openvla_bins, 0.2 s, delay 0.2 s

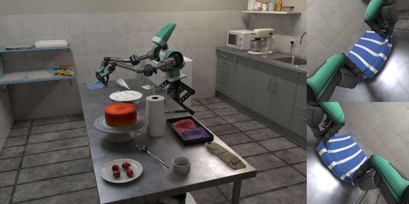R -545 -235 2783, 1 95 33, -72 23 -66, 0, tips 14 37 125, 20 49 125, 4 50 125, -13 47 122, -27 49 109. L -475 -186 2645, 0 94 33, 100 1 -1, 0, tips 15 -37 125, 21 -49 125, 3 -47 126, -12 -47 122, -28 -49 109. Base. Camera 1594, -1 -94 -34

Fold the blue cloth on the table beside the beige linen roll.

129 123 128 128 128 128 0 128 128 128 128 128 128 128 128 128 128 128 128 128 128 128 128 123 126 128 128 128 0 128 128 128 128 128 128 128 128 128 128 128 128 128 128 128 128 128 128
